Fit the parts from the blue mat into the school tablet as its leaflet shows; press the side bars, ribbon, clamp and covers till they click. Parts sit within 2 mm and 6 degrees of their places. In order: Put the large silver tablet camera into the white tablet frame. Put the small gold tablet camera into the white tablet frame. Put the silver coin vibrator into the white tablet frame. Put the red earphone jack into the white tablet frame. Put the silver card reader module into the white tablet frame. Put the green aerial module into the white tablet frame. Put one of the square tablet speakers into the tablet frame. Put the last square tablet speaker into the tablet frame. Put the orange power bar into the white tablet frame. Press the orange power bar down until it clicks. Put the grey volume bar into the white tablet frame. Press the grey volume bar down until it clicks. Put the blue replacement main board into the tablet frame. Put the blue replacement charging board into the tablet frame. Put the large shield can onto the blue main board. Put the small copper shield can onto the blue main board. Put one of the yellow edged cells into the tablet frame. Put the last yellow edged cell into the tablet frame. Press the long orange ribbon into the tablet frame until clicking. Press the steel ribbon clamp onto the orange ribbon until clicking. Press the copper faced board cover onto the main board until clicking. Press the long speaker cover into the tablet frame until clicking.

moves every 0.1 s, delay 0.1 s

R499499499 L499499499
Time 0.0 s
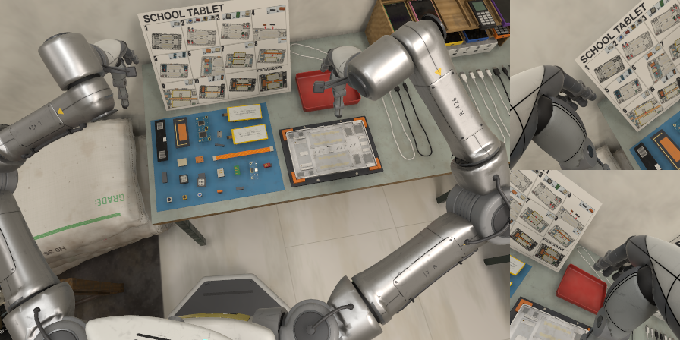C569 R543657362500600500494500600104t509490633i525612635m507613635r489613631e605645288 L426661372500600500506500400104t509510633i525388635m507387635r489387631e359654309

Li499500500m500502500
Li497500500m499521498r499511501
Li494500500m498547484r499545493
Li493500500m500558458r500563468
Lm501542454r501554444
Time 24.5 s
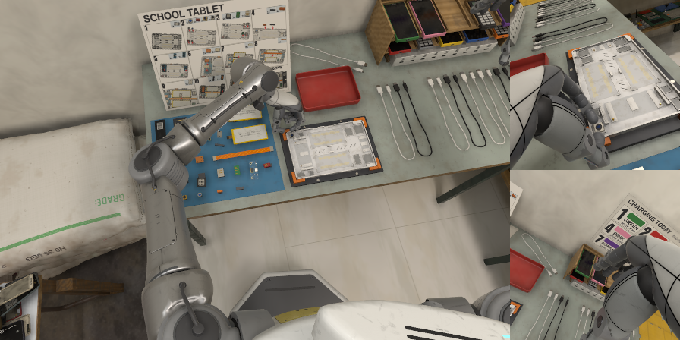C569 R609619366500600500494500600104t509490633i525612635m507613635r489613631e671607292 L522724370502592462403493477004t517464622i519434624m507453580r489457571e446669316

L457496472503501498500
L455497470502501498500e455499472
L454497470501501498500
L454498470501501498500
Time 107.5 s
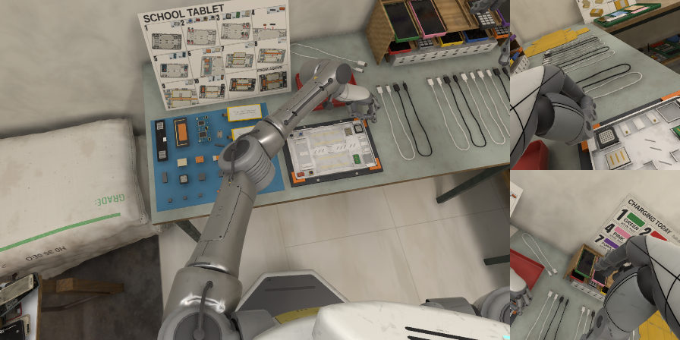C569 R609619366500600500494500600104t509490633i525612635m507613635r489613631e671607292 L579725378522593471403517483000t524430605i517415639m505438616r486428622e494669320

Lt499512487i501520496r502513467
Lt500505494i500507498m500502493
Lt500503497i500503499m500500495r500500495
L497499492501500501500m500500496e491502501
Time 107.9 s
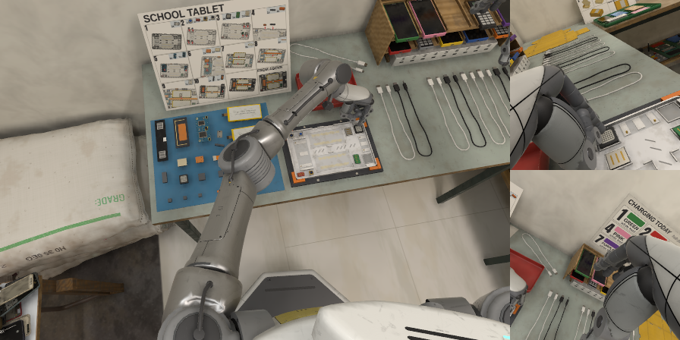C569 R609619366500600500494500600104t509490633i525612635m507613635r489613631e671607292 L579725378522593471403517483000t523450588i519446635m507453583r489457575e494669320

L495499482503500503500
L491500470505500506500i500501500r500500499
L488501458506501508500
L488503454506501509500
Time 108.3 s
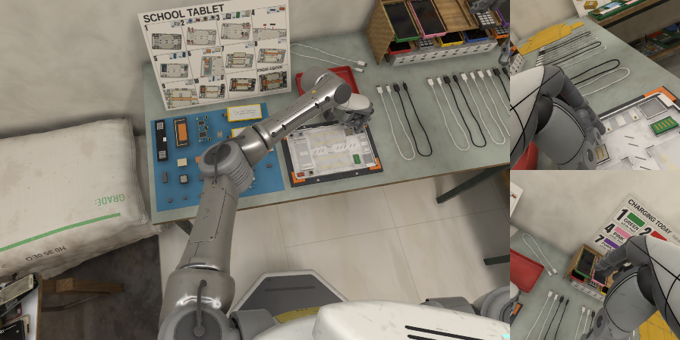C569 R609619366500600500494500600104t509490633i525612635m507613635r489613631e671607292 L576725370515596477402511483000t523452587i519448635m507453581r489457572e482674319

L491504458506501509500
L493504468505501507500
L495504478503501505500
L497504487
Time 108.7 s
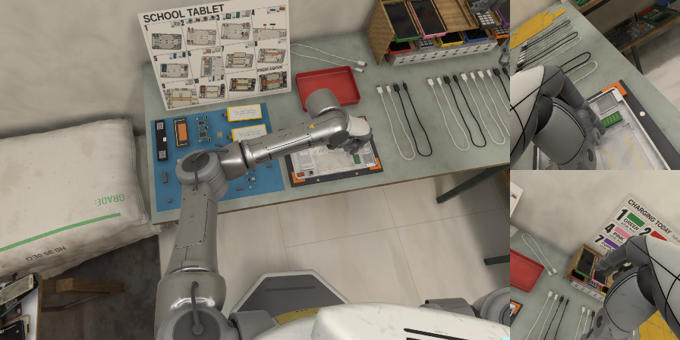C569 R609619366500600500494500600104t509490633i525612635m507613635r489613631e671607292 L571727354504599486401501485000t523452587i519448635m507453580r489457572e468679317

L498504495500500501500
hold
L500500499
hold
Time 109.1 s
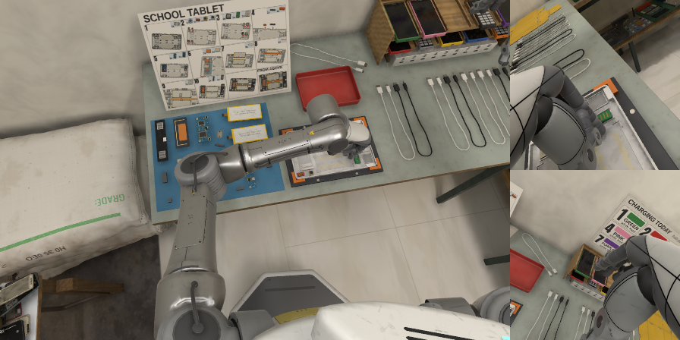C569 R609619366500600500494500600104t509490633i525612635m507613635r489613631e671607292 L571729352502599486401500485000t523452587i519448635m507453580r489457572e467680316

L500499498
L500499498
L500499499
L501499499
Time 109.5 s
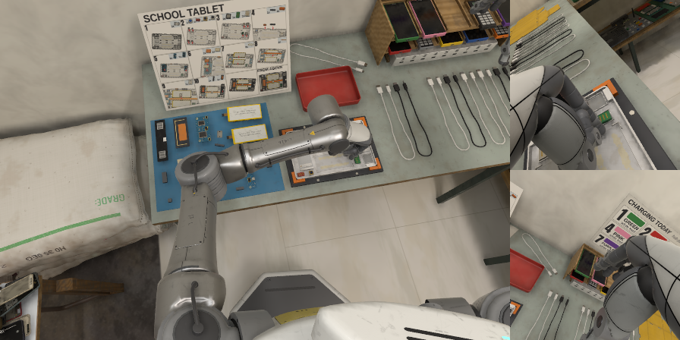C569 R609619366500600500494500600104t509490633i525612635m507613635r489613631e671607292 L571729352502599486401500485000t523452587i519448635m507453580r489457572e468680316

hold
hold
L500499498
hold
L500499499
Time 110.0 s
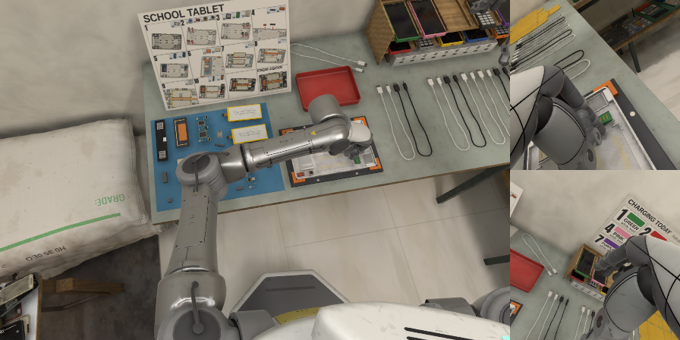C569 R609619366500600500494500600104t509490633i525612635m507613635r489613631e671607292 L572729352502599486401500485000t523452587i519448635m507453580r489457572e468680316

hold
hold
hold
hold
hold
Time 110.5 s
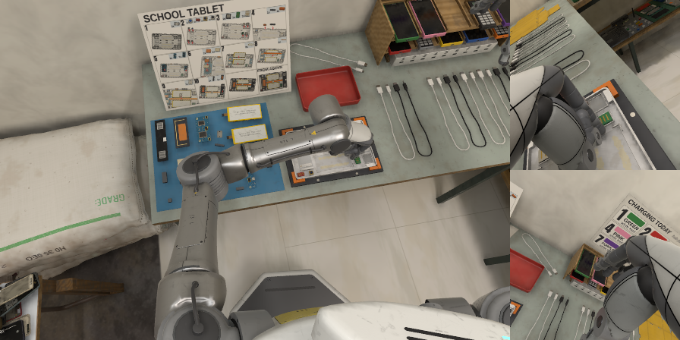C569 R609619366500600500494500600104t509490633i525612635m507613635r489613631e671607292 L572729352502599486401500485000t523452587i519448635m507453580r489457572e468680316

L500499499
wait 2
L499499499
L498498499
L498496500
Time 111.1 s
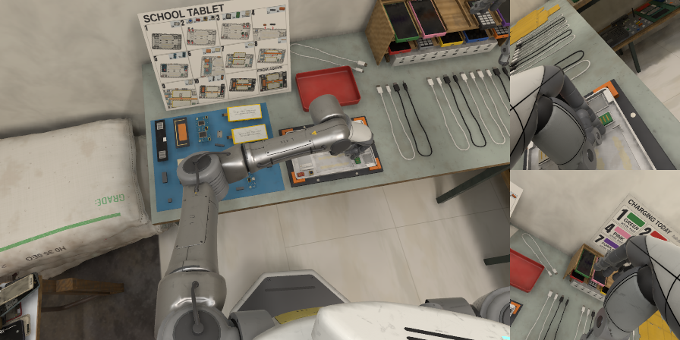C569 R609619366500600500494500600104t509490633i525612635m507613635r489613631e671607292 L572729352502599486401500485000t523452587i519448635m507453580r489457572e469680316

L498491501
L498487503
L497487505
L496489505
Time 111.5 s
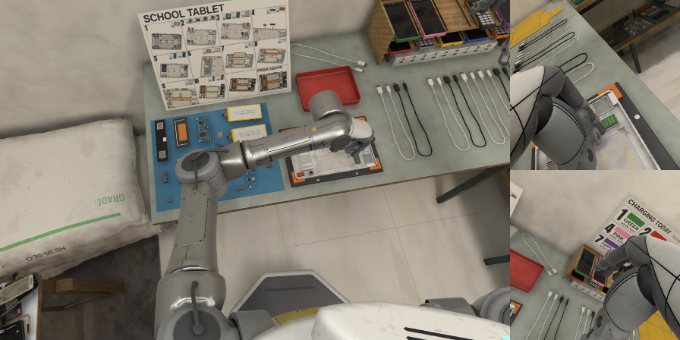C569 R609619366500600500494500600104t509490633i525612635m507613635r489613631e671607292 L572725353502599486401500485000t523452587i519448635m507453580r489457572e468678317

L497493503
hold
hold
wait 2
Lt500500502i499497501
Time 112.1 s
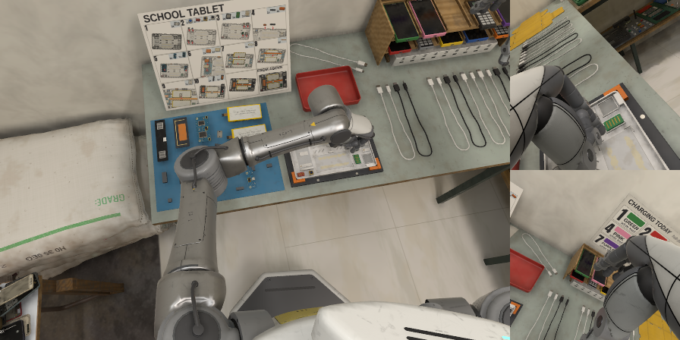C569 R609619366500600500494500600104t509490633i525612635m507613635r489613631e671607292 L571723355502599486401500485000t523452587i519448635m507453580r489457572e468677318

Lt498502519i498482504
Lt493519541i497461504
Lt489543543i498449499
Lt489554526i500458496
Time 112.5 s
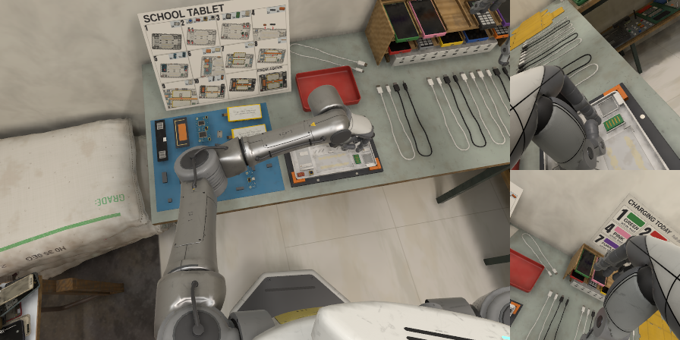C569 R609619366500600500494500600104t509490633i525612635m507613635r489613631e671607292 L571723355502599486401500485007t518460618i516421639m507453580r489457572e468677318

Lt493538507
Lt497518499
Lt499507498
hold
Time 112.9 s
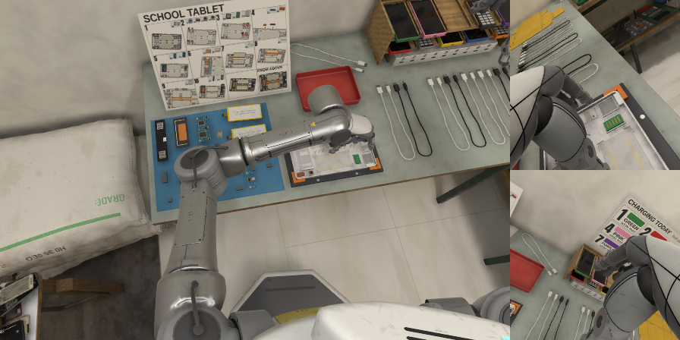C569 R609619366500600500494500600104t509490633i525612635m507613635r489613631e671607292 L571723355502599486401500485070t509507634i517390635m507453580r489457572e468677318

L495498498t501496500i500503500
L486496497t501491501i499507501
L475495495499500499500t502489501i500509500
L463496494i500505499e467498494
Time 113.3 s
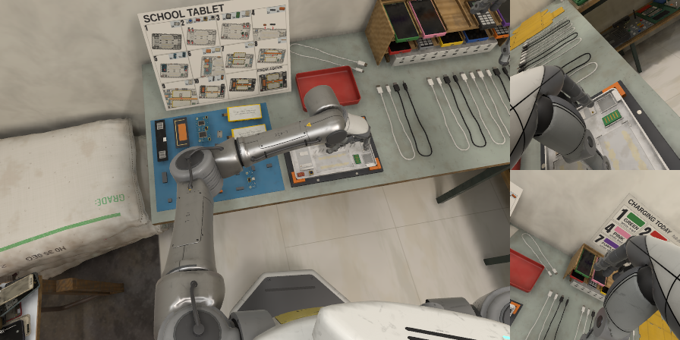C569 R609619366500600500494500600104t509490633i525612635m507613635r489613631e671607292 L567722354502599486401500485062t510504634i516398637m507453580r489457572e465677318

L454497492499500499500i500503498
L449497491t501498498i500504499
L447498491498500500500t501495499i500507496
L447499491t502492496i500510493
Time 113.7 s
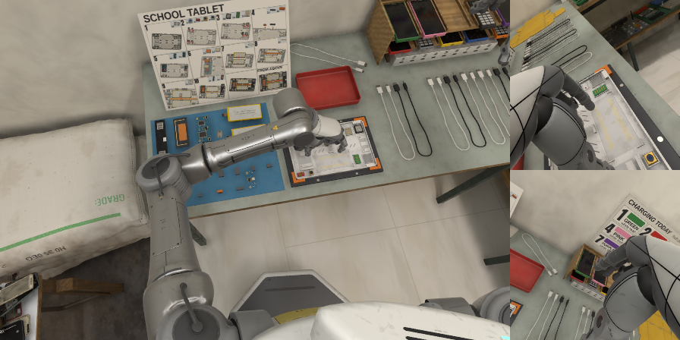C569 R609619366500600500494500600104t509490633i525612635m507613635r489613631e671607292 L547721352504599486401501485052t511497634i516404635m507453580r489457572e447677313

L447499491498500499500t502490493i500510490
L447499491498500499500t502490490i500510491
L446499491t502490492i500509495
L446499491498500500500t502490495i501510498
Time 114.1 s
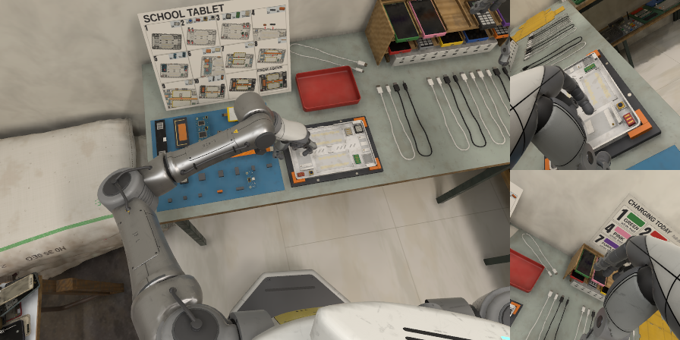C569 R609619366500600500494500600104t509490633i525612635m507613635r489613631e671607292 L524721348505599484401502484032t514484625i517418624m507453580r489457572e428675304

L447500491t502492498i501505500
L447500492498501499500i501505500
L447500491t500496500
L447500491498500500500t501496500i500502500
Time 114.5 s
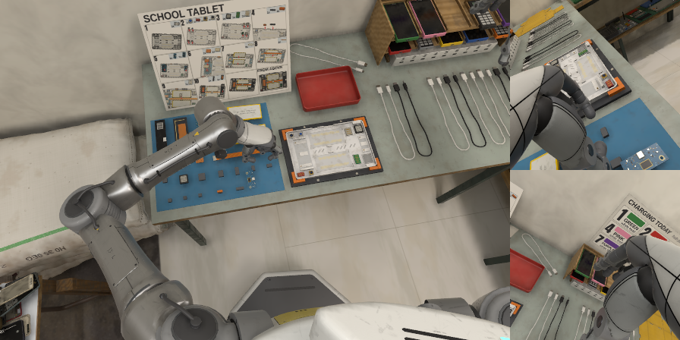C569 R609619366500600500494500600104t509490633i525612635m507613635r489613631e671607292 L501721345506598482401503485019t515475622i518426623m507453580r489457572e412672293

L446501491498500500500t499501500i500504499
L447501492498500499500t500494498i501511497m500500497r500500497
L447501492498500499500t500499500i500501500m500500499r500500499
L447502491498500500500i499497501m500500501e483486480
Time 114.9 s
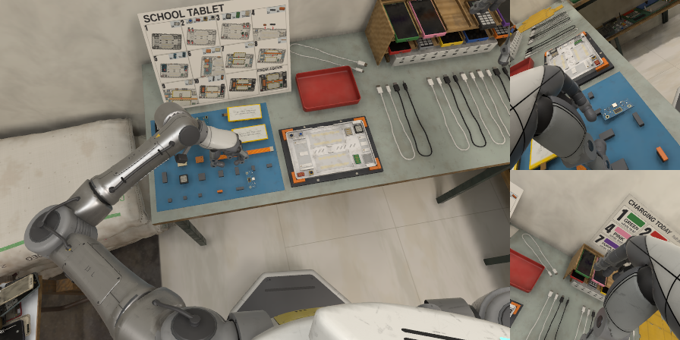C569 R609619366500600500494500600104t509490633i525612635m507613635r489613631e671607292 L478721342507598480401504485012t516471621i518433622m507453579r489457570e400667281

L448502491498500500500t500501501i499494502m500500502r500500502e485486481
L450503492r500500501e488489483
L456504493498500500500
L463504494
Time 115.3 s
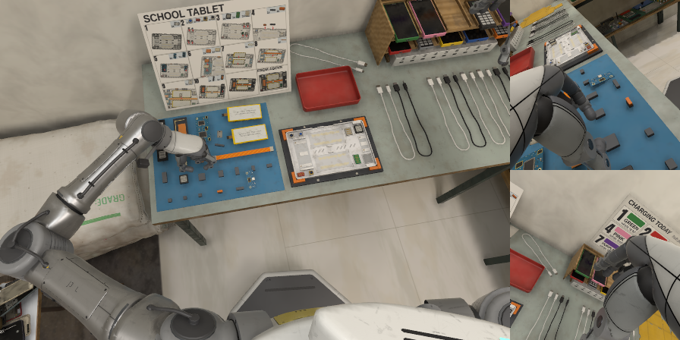C569 R609619366500600500494500600104t509490633i525612635m507613635r489613631e671607292 L456723339508597479401504484015t516471622i518428624m507453580r489457571e393661271

L473504495499500500500
L483504496499500500500
L491503498
hold
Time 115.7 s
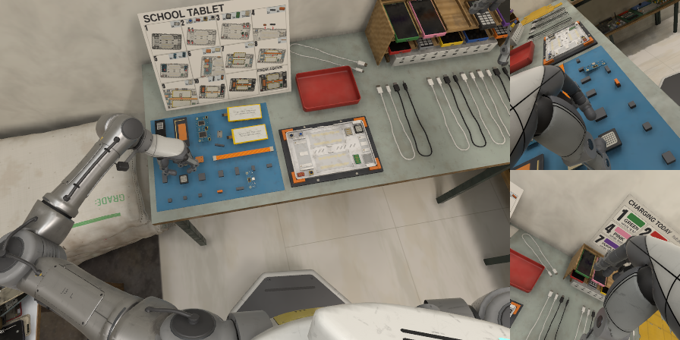C569 R609619366500600500494500600104t509490633i525612635m507613635r489613631e671607292 L445725338508597477401505484015t516471622i518428624m507453580r489457571e391660267

hold
hold
hold
L500499499
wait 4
L501499500
hold
hold
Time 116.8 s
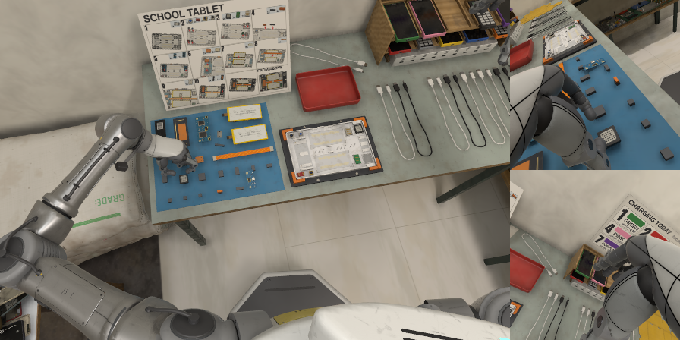C569 R609619366500600500494500600104t509490633i525612635m507613635r489613631e671607292 L445725338508597477401504484015t516471622i518428624m507453580r489457571e391660267

hold
L501506496
L502512494500499500500
L502513494
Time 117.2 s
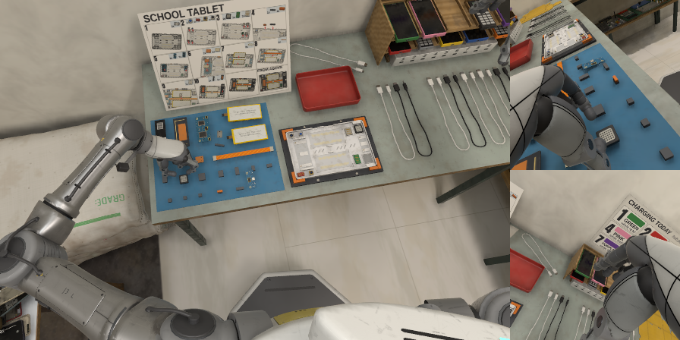C569 R609619366500600500494500600104t509490633i525612635m507613635r489613631e671607292 L445727337508597477401504484015t516471622i518428624m507453580r489457571e391660267

L501511496
L500508497
L500505498
L500502499
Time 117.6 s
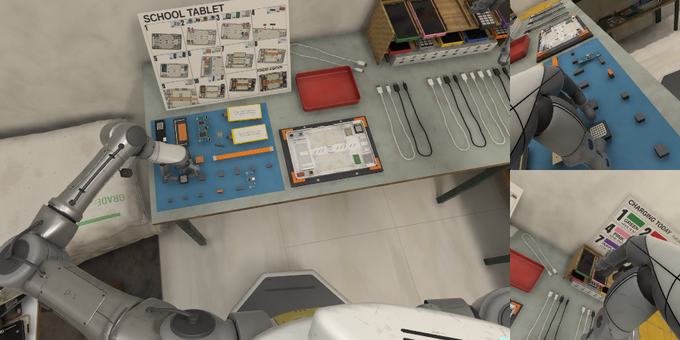C569 R609619366500600500494500600104t509490633i525612635m507613635r489613631e671607292 L445732336508597477402504483015t516471622i518428624m507453580r489457571e391663266

hold
hold
Lt500497500i500504500
Lt501495500i501505500
Lt501495500i501505500
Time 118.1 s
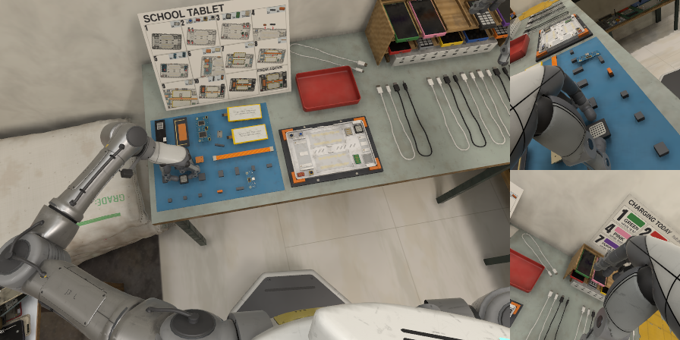C569 R609619366500600500494500600104t509490633i525612635m507613635r489613631e671607292 L445732336508597477402504483013t516470622i518429624m507453580r489457571e391663266

Lt501495500i501505500
Lt500499500i500502499
Lt500496499i500505498m500500497r500500498
Lt500495498r500500497
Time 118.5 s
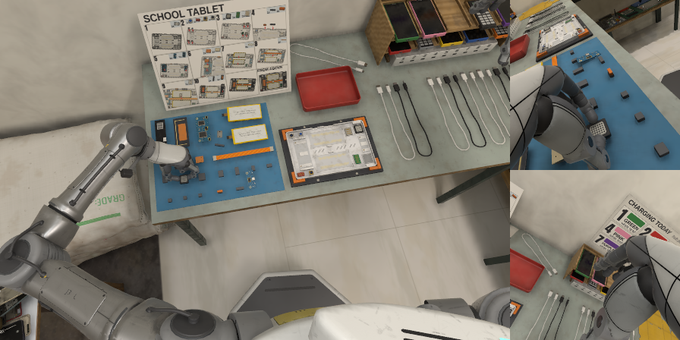C569 R609619366500600500494500600104t509490633i525612635m507613635r489613631e671607292 L445732336508597477402504483009t517468623i518432624m507453580r489457571e391663266

Lt501494498i501506498m500500496r500500497
Li501505498m500500497r500500497
Lt500496499i500504499m500500497r500500497
Lm500500497r500499497
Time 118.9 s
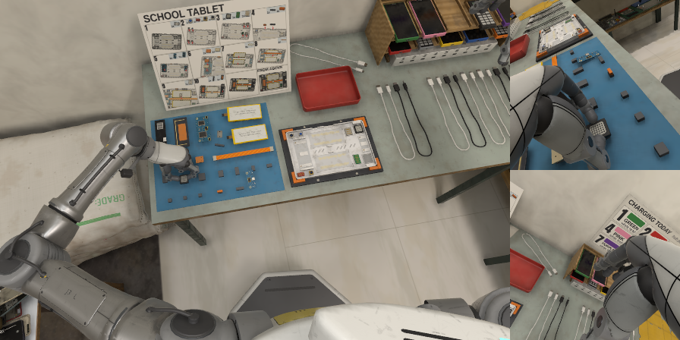C569 R609619366500600500494500600104t509490633i525612635m507613635r489613631e671607292 L445732336508597477402504483009t517468622i518432624m507453576r489457567e391663266

hold
L500498499
L500495499
L501491499
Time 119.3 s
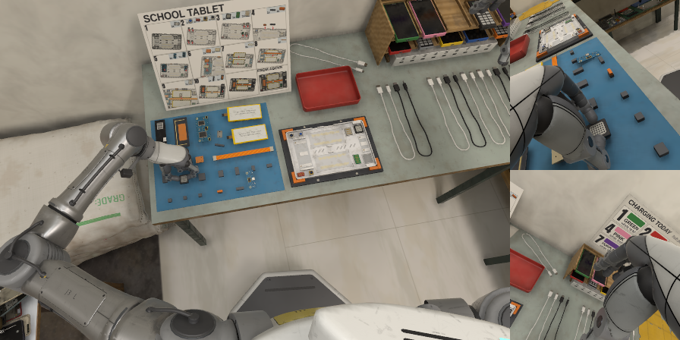C569 R609619366500600500494500600104t509490633i525612635m507613635r489613631e671607292 L445732336508597477402504483009t517468622i518432624m507453573r489456565e391663266

L501489499
L500489499
L500492499
hold
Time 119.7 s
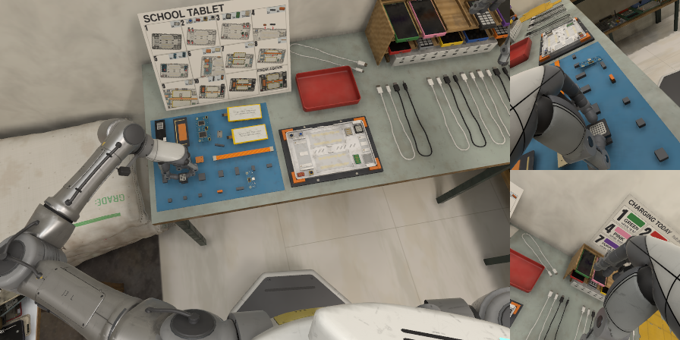C569 R609619366500600500494500600104t509490633i525612635m507613635r489613631e671607292 L445728336508597477401504483009t517468622i518432624m507453573r489456565e390661266

hold
hold
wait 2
L509496500500499499500
L519494502
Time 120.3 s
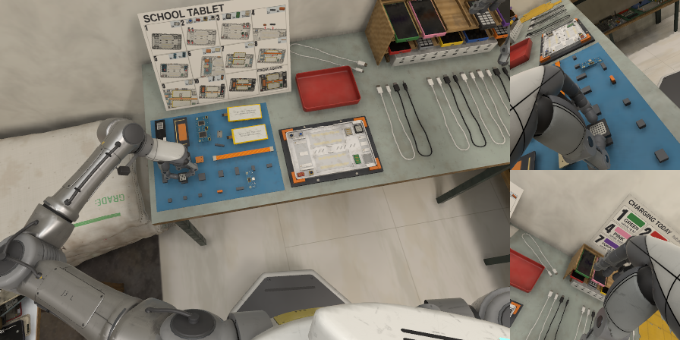C569 R609619366500600500494500600104t509490633i525612635m507613635r489613631e671607292 L445727336508597477402504483009t517468622i518432624m507453573r489456565e390661266

L530494504500500499500
L541495505500500498500e510507518
L548496505499500498500
L551496505499500497500
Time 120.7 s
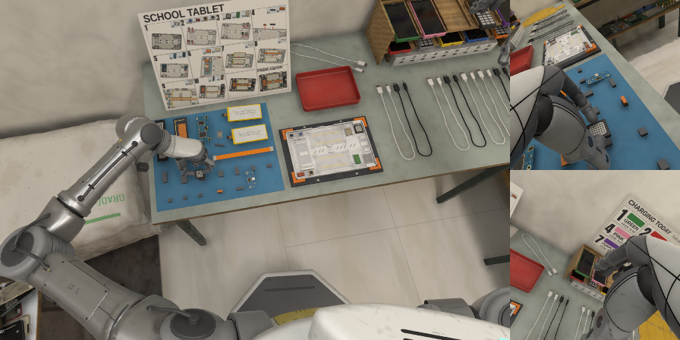C569 R609619366500600500494500600104t509490633i525612635m507613635r489613631e671607292 L461725338511597476402506483009t517468622i518432624m507453573r489456565e393663270

L551496506
L552496506500500498500t500496499i501505498
L552497506500500497500t500495499
L552497506t500495498m500499499r500499499
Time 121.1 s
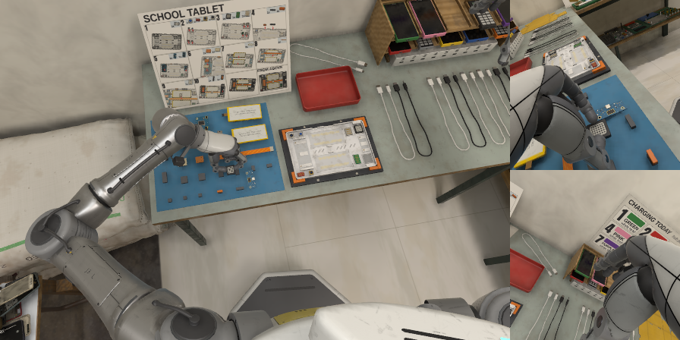C569 R609619366500600500494500600104t509490633i525612635m507613635r489613631e671607292 L484724340513596474402509483009t517468623i518432624m507453573r489456565e400668280

L552497506500499497500t500494498i501506497m500499498r500499498e524511525
L551498505t500494498m500499498
L551498506500500498500t500494498m500500498r500499498
L552498506500500497500t500494498
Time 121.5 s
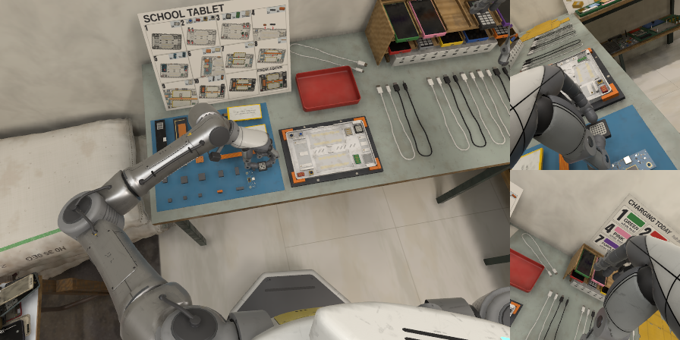C569 R609619366500600500494500600104t509490633i525612635m507613635r489613631e671607292 L507723343516595473402512482009t517468622i518432624m507452571r489455563e411674290

L552499506
L551499506501499498500
L551499506501499497500
L551499505500499497500
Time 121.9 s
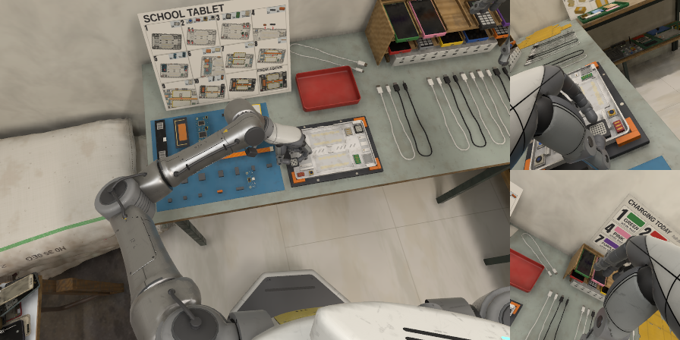C569 R609619366500600500494500600104t509490633i525612635m507613635r489613631e671607292 L530723346519594473403515482009t517468622i518432624m507452570r489454562e426679300

L551500505500500497500
L550500506
L550502506500499498500e542503517
L551502507500499497500
